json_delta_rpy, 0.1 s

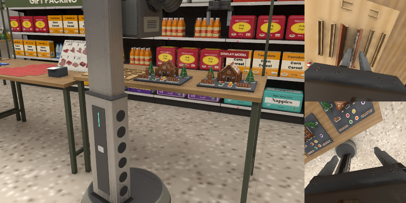R 422 -341 1245, 0 0 -100, 0 -100 0, 110. L 440 562 937, -4 14 -99, 96 26 0, 24. Base. Camera -988 -1056 1285, 73 62 -31, 65 -76 0

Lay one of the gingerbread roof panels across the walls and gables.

{"left": {"position": {"x": 0.0, "y": -0.2, "z": -0.9}}}
